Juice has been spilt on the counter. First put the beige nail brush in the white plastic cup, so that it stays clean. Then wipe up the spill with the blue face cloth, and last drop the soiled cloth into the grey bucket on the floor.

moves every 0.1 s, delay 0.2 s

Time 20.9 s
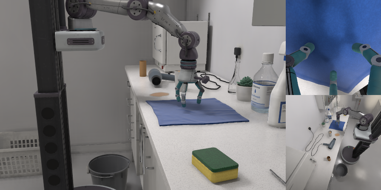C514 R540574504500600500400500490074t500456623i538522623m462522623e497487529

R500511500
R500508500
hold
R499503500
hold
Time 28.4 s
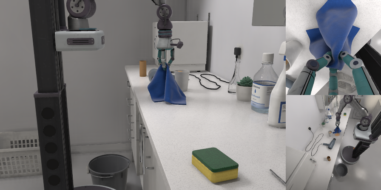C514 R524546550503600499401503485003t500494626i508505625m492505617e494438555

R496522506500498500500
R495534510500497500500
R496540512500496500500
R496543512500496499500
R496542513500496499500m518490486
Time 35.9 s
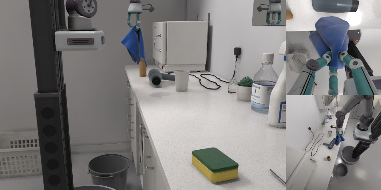C514 R487505631500600500464500407002t500493626i507504624m493504616e456415593

R455523536504480498500i462478459
R459533534505482498500
R465543530506486498500
R472551527508489498500
R479556525509492498500
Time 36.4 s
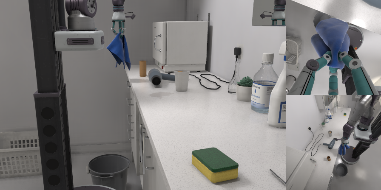C514 R467517649502600505494505400001t500493626i507504624m494504616e450419604

R483558523509493498500
R485559521509494498500
R485559520509494498500
R484559520509495498500
R483560520509495499500
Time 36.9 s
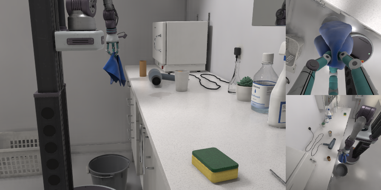C514 R457550663505598520509519402001t500493626i506504624m494504616e448441626

R483560520509495499500
R483559520510494499500
R482559519510494499500
R481557518509495499500
R483550515508495500500
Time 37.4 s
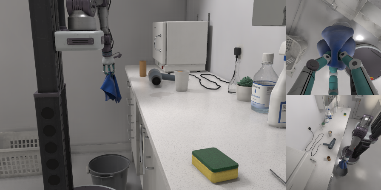C514 R448581675505594534519532407001t500493626i506504624m494504615e443471638

R486541512507496500500
R490530509505497500500
R493519505504498500500
R496509502
hold
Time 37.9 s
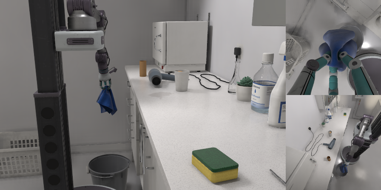C514 R442599681503591542525540412001t500493626i506504624m494503615e439491638

R500500499
hold
hold
hold
hold
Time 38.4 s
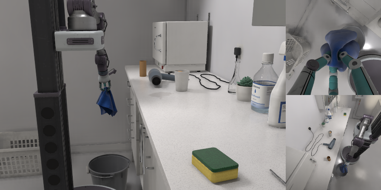C514 R441601681503590543525541412001t500493626i506504624m494503615e438494637

R501499499
hold
hold
hold
R500500499
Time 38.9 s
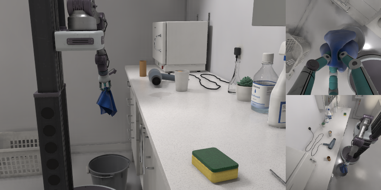C514 R441601681503590543525541412001t500493626i506504624m494503615e438494637

R500502499
R500505499e499507500
R500508499e500510500
R500512499e500514500
R500515499e500517500
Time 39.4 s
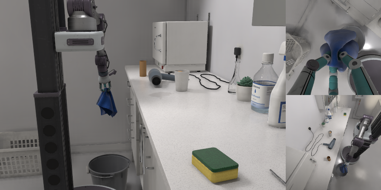C514 R441603681503590543525541412001t500493626i506504624m494503615e438496637

R500520499e500521500
R500523499e500525500
R500526499e500528499
R500527499e500529499
R500526499e500529499
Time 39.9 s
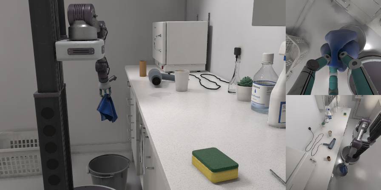C514 R441613681503590543525541412001t500493626i506504624m494503615e438505637

R500523499e500525499
R500520499e500522500
R500521499e500523500
R500522499e500524500
R500523499e500525500
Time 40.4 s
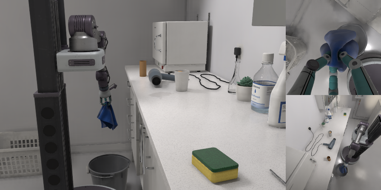C514 R441626681503590544525541412001t500493626i506504624m494503615e438518637

R500522499e500524500
R500523499e500525500
R500521499e500523500
R500522499e500524500
R500521499e500523500
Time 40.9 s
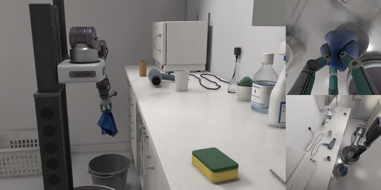C514 R441639681503590543525541412001t500493626i506504624m494503615e438533637

R500522499e500524500
R500522500e500524500
R500523500e500525499
R500520499e500522500
R500520499e500521500
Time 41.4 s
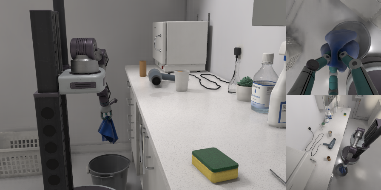C514 R441651681503590543525541412001t500493626i506504624m494503615e438545637

R500521499e500523500
R500522499e500524500
R500521499e500523500
R500521499e500523500
R500522500e500524500
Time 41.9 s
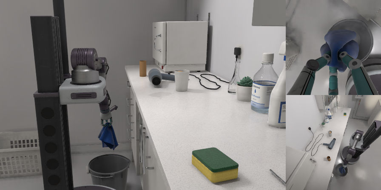C514 R441663681503590543525541412001t500493626i506504624m494503615e438556637

R500522500e500524500
R500523499e500525500
R500523499e500524500
R500523499e500524500
R500522499e499524500
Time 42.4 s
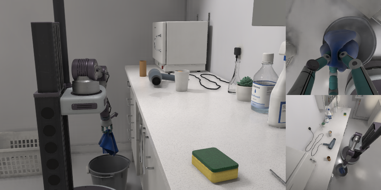C514 R442674681503590543525541412001t500493626i506504624m494503615e438566637

R500520499e499522500
R500518500e499519500
R500514500e499516501
R499510499e499512501
R499506500e499508500
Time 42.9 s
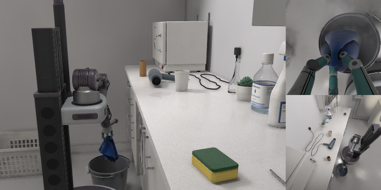C514 R442685681503590543525541412001t500493626i506504624m494503615e438579637

R500503500
R500501499
hold
hold
hold
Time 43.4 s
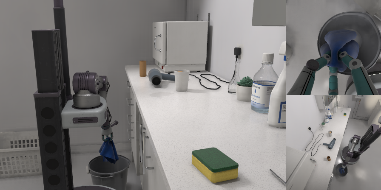C514 R441687681503590543525541412001t500493626i506504624m494503615e438580637

hold
Rt500536471i464479461m514492489
Rt500520485i478487480m504498498
Rt500495495i504502496m487508506
Rt500472498i522513499m477513508
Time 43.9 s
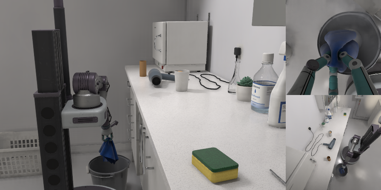C514 R441687681503590543525541412001t500493626i507504624m494504615e438580637

Rt500473497i525515499m474515508
Rt500474498i524514500m480512504
Rt500491499i511506500m492505501
Rt500498500i503502500m499501500
R501497499t500493501i507504501m493504500
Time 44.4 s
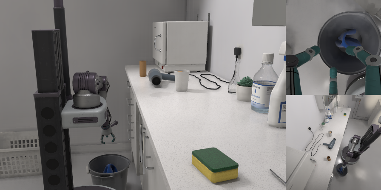C514 R441687681503590544525542413060t500463622i531518623m468518623e438580637

R501490497498500500500t500486501i512507501m488507500
R500481495496500500500
R500470493493500500500t500492500
R500462491492500501500i503502499
R500459490491500501500
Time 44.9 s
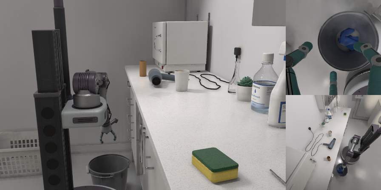C514 R441680679503592539525537411085t500451624i542524624m458524624e438572639

R500458490491500501500
R500460490491500501500
R500464491491500500500
R500472494493500500500
R500482496495500500500
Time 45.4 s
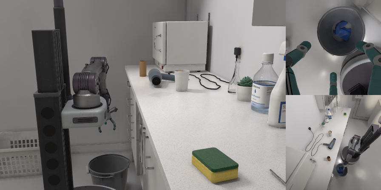C514 R441659675502597525524524406087t500450623i543525623m457525623e438550637

R501491497
hold
hold
R500500500
hold
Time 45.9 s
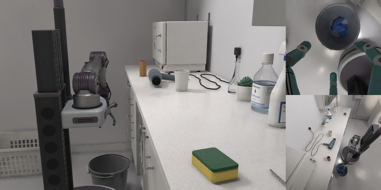C514 R441654674502598520524519405087t500450623i543525623m457525623e438546636

hold
hold
hold
hold
hold
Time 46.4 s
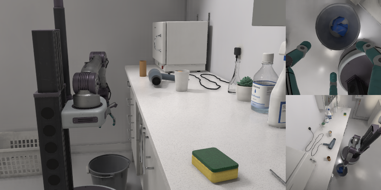C514 R441655674502598520524519405087t500450623i543525623m457525623e438546636

hold
hold
hold
hold
hold
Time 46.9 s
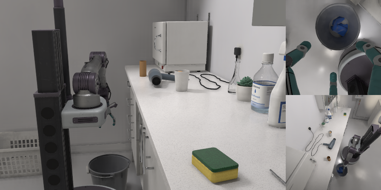C514 R441655674502598520524519405087t500450623i543525623m457525623e438546636

hold
hold
hold
hold
hold
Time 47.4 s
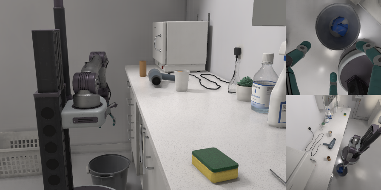C514 R441655674502598520524519405087t500450623i543525623m457525623e438546636

done
